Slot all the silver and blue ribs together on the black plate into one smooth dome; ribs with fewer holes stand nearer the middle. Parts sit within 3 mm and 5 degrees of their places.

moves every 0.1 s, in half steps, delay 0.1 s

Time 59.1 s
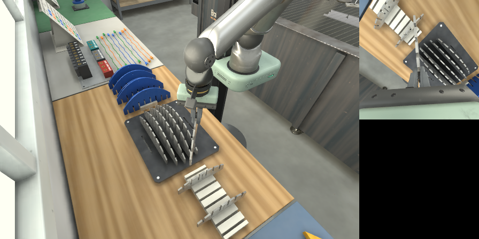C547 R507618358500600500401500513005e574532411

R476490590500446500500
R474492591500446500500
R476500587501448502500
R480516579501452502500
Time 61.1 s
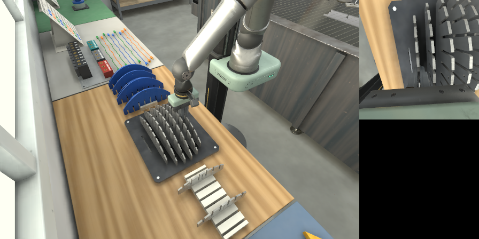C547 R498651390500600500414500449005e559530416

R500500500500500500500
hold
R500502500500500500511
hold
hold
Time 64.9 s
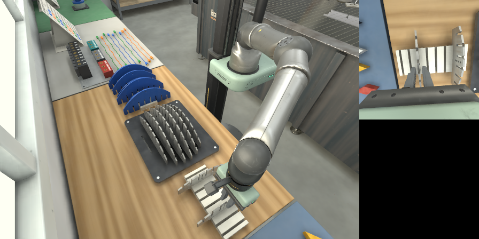C547 R528652303489599494450500587016e580577383

R497520500498500501500
R500508500498500501484
hold
hold
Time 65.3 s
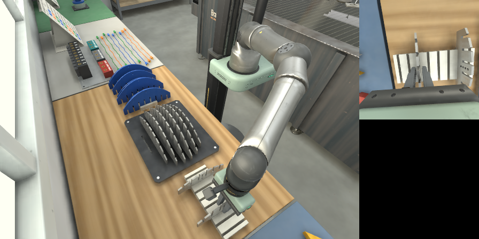C547 R527657302487599493450500586011e580580382

hold
R500498500
R500486500
R500468500
R500438500
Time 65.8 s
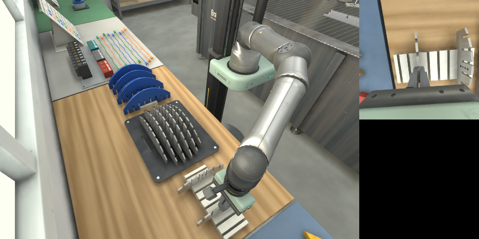C547 R527656302487599492450500586005e580579382

R498412501500498500500
R490398510500494500500
R478398521500486500500
R455426542500470500500e491442523
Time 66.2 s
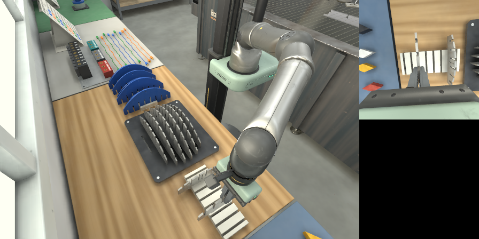C547 R526639303487599492448500585005e579570385

R434458565500456500500e486442524
R422480575500448500500
R420486579500446500500
R420490579501446502500
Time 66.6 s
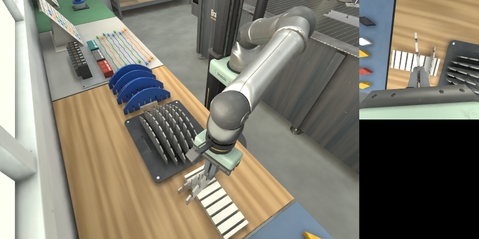C547 R513627315490599488424501565005e576557391

R420490579501444502500
R420490579500444500500
R418490580500446500500e440474531
R418490580501446502500e439480530
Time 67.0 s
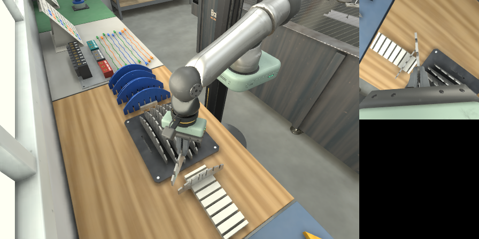C547 R494625333496599485404500528005e564546399

R420490579501446502500e435484531
R418488580500444500500e431490533
R421492580500444500500e431496533
R424500578500448500500e433502529
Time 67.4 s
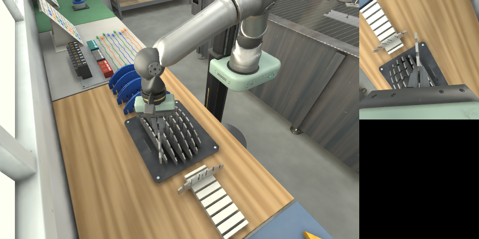C547 R476623351502599485401500486005e549543406

R431514570500454500500
R451552548500466500500
R472588529500480500500
R488608510
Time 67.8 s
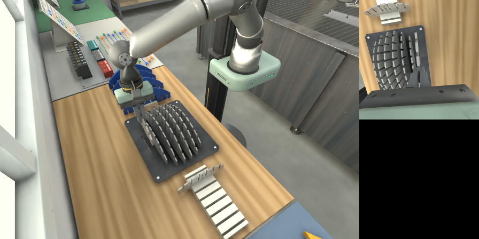C547 R461628365507599487412500453005e535545411

R497608503
R500582500
R501550502e496524485
R501522502
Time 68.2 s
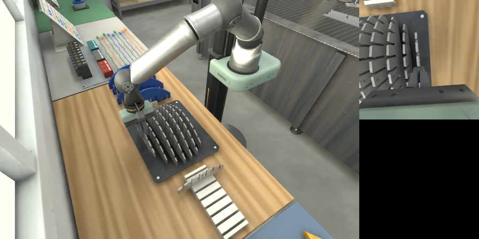C547 R460650367508599487413501450005e530554407

R502506499
hold
R500498500
R500500500
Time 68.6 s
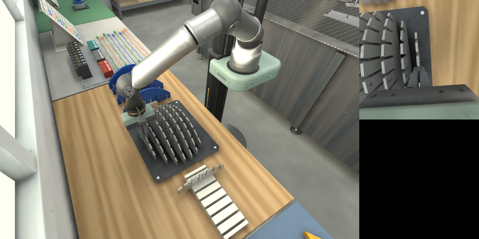C547 R460653367508599487413500450005e530556406

R500506500500498500500
R500512503
R498516501
R500516500
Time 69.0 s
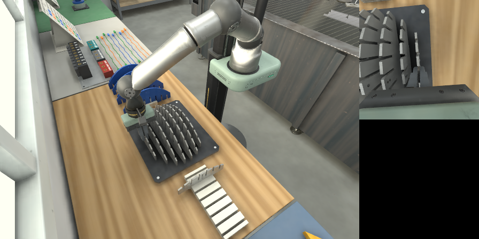C547 R460655367508599487414500449005e530556406

R500510500
hold
hold
R500502500500500500512
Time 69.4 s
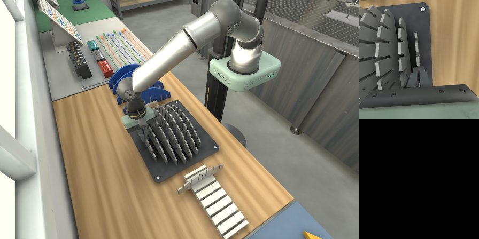C547 R460657367508599487414500449005e529557406

hold
hold
hold
R502490499
R500472500
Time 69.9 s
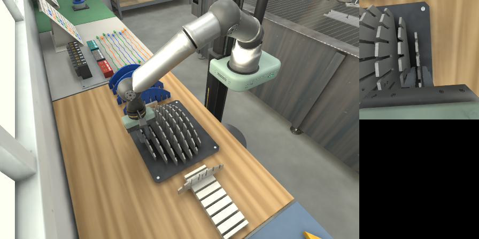C547 R460657367508599487414500449017e529558406

R500444500
R502416499
R514412491500510500500
R531434477503526500500
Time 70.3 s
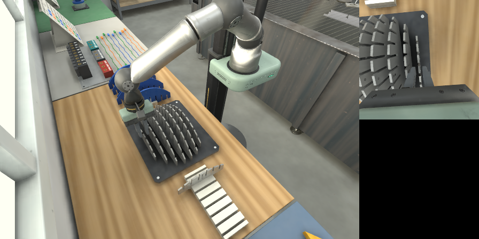C547 R460645367508599487414500449017e531552408

R541464468504534499500
R542486466504536499500
R541498468504538499500e542502476
R545504466504538499500e544506474
